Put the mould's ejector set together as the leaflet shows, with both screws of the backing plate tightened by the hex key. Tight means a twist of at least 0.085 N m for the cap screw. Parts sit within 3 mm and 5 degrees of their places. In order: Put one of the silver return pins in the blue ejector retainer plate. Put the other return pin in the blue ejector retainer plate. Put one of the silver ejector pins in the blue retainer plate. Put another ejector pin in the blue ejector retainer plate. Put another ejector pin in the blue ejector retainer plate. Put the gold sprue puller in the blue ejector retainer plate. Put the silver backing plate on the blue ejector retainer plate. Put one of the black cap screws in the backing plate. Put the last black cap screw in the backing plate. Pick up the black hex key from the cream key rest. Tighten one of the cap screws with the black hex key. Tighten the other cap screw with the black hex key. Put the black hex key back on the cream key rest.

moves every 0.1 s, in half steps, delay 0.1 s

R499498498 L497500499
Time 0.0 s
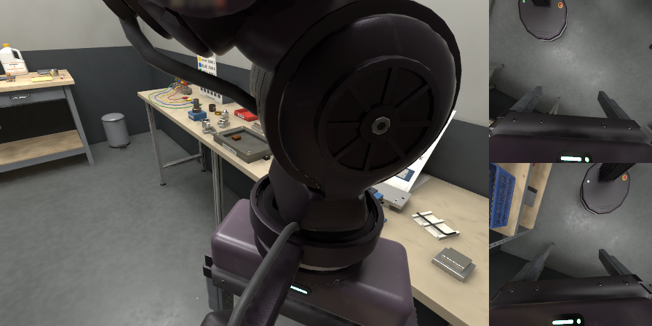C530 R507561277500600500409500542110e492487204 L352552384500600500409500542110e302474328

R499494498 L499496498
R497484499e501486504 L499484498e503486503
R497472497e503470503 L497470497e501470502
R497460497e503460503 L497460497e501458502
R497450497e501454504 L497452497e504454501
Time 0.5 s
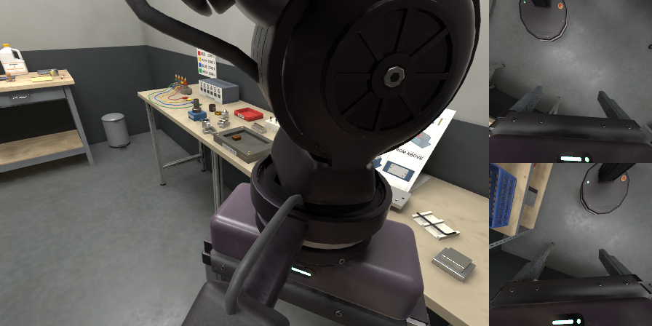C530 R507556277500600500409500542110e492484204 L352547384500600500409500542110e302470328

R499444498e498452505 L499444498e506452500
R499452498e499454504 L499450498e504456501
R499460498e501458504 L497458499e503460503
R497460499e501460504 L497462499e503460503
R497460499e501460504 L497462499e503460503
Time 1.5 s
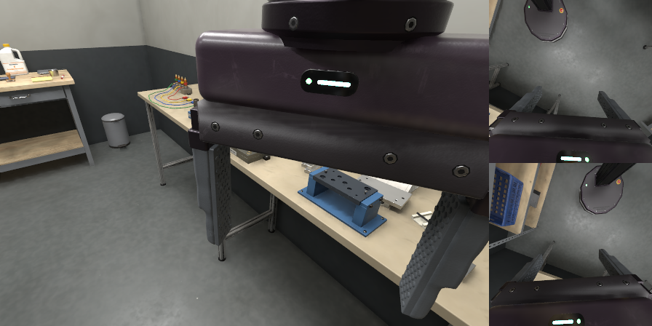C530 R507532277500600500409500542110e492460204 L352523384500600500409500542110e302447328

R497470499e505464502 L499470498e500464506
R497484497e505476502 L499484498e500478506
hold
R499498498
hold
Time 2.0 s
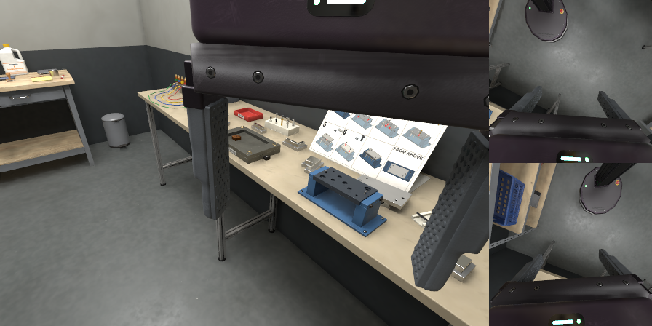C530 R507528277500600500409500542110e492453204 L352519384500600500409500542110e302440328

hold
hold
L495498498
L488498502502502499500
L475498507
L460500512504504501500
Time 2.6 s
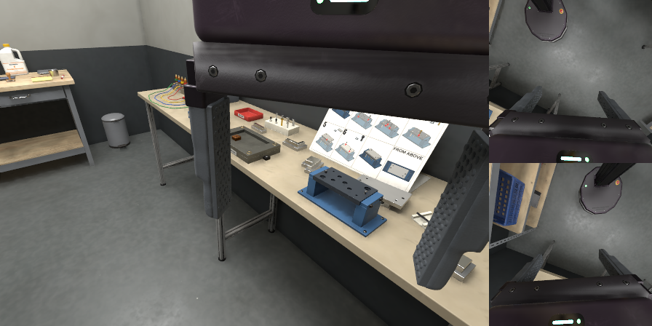C530 R508527277500600500409500542110e492453204 L352518385500600500410500543110e301440328

L445502518506508500500
L430504518508510499500e472508480
L418508519509512501500e468508475
L408516516509516501500e463516475
L401524514507518502500
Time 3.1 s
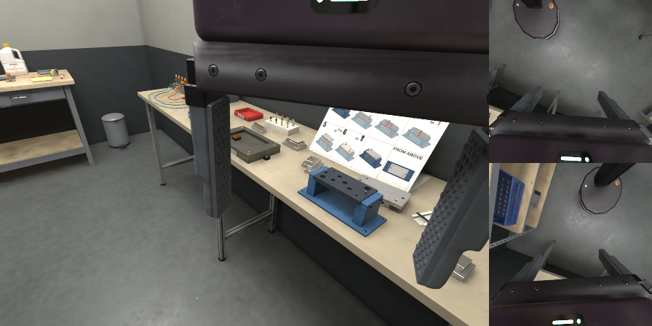C530 R507527277500600500409500542110e492453204 L336520390500600506413497550110e294443323

L399532508505520502500
L398542500506524504500
L402552492504528505500
L412562485501530504500e461544480
L422570479499532504500e460552484
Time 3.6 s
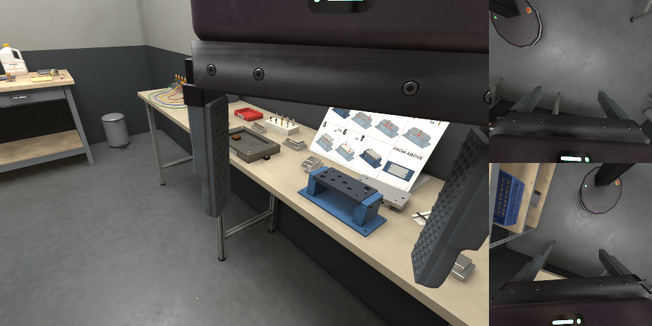C530 R507527277500600500409500542110e492453204 L308530392500599511426493567110e281451315

L434578477498534505500e466552489
L448582474495538504500e472552493
L460582472495538504500e476552498
L473578471495538504500e478552499
L484572472494538502500e484548503
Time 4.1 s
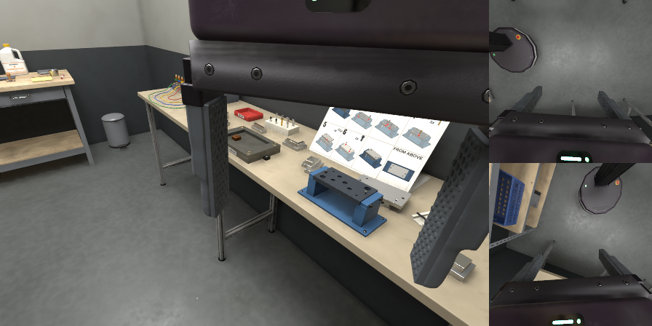C530 R507527277500600500409500542110e492453204 L291552386501600507453494588110e272466311

L493566475494536502500e491542510
L498558477495534504500e493538509
L502548480495530504500e495532510
L503536484496524501500e496526508
L502526489498518501500e498520505
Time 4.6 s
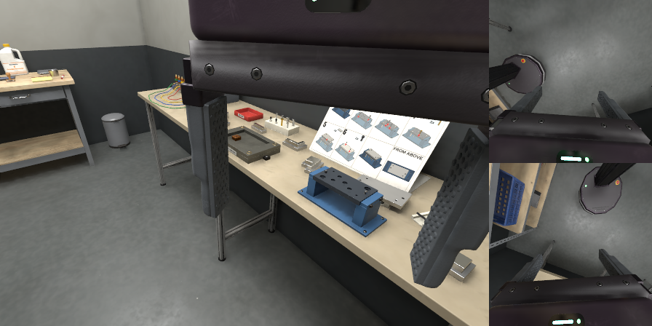C530 R507527277500600500409500542110e492453204 L289570380500600502485498599110e269477312

L501516491498512501500e500512506
L502508493e499508504
hold
hold
hold
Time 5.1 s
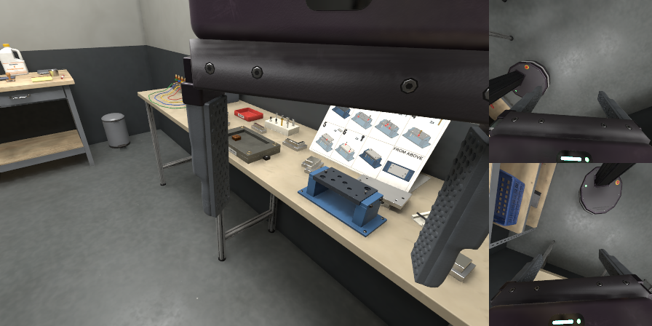C530 R507527277500600500409500542110e492453204 L290575378500600500495500600110e269479313

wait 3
L499496496
hold
L501496496
hold
hold
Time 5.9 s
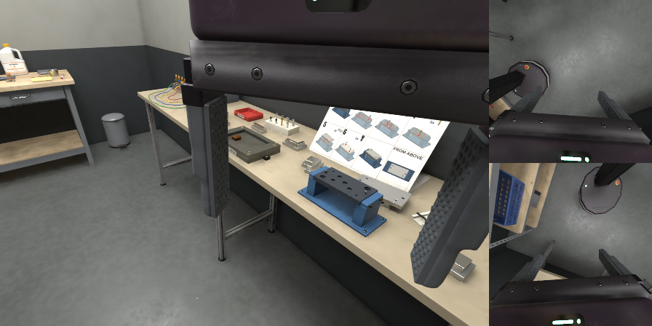C530 R507527277500600500409500542110e492453204 L290574378500600500495500600110e269479312

hold
R499500498
R500504500504498505500
R499510503508494510500
R498516507509490514500e515528495
R498522511512486517500e522538496
R496528518516484520500e524544496
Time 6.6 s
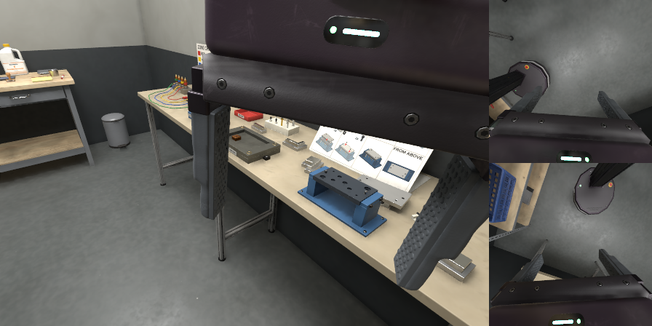C530 R507530279491599505407490536110e494457203 L290574378500600500495500600110e269479312

R494534524519480523500e527550497
R489538527521476524500e530562500
R483542536526474525500e530566506
R477546544528470526500e532570512
R473548550531464527500e535570526
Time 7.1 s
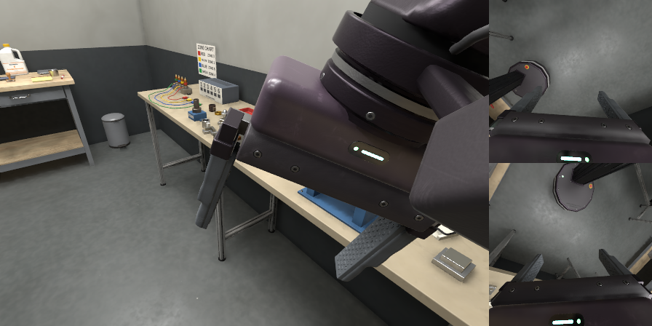C530 R504541287466592520408463511110e501472203 L290574378500600500495500600110e269479312

R466550554532462525500e534574535
R458552562535460521500e532574542
R451550566536458519500
R445550566536456517500
R440550564534454513500e524554574
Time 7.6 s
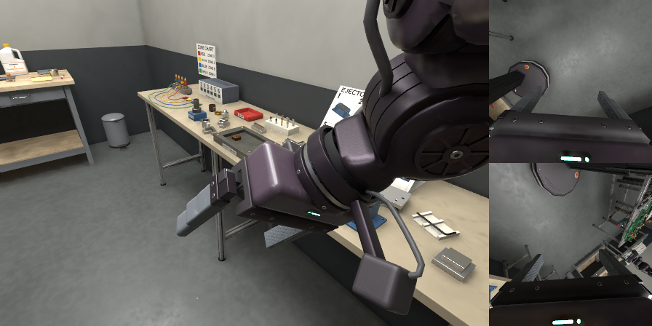C530 R493555305438573528423449462110e510491213 L290574378500600500495500600110e269479312

R437548563535454509500e520538580
R437544563537452504500e519528589
R440546553532454501500e511524590
R447542547531456497500e506514587
R455538539530458496500e502502584
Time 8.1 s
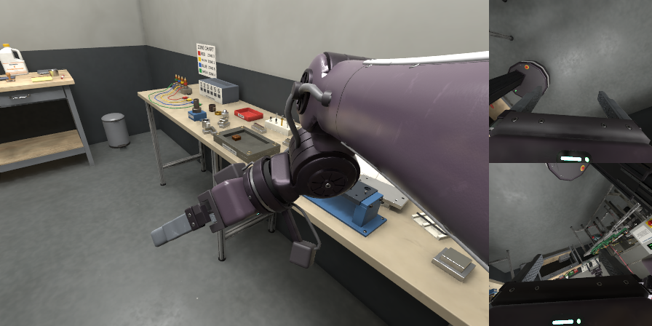C530 R476568322423561517454464419110e515502235 L290574378500600500495500600110e269479312

R463534532527460493500e500496583
R473532526524462489500e493492575
R483528523524464489500e491486569
R490524519519468489500e488482562
R495520517518472490500e488482555
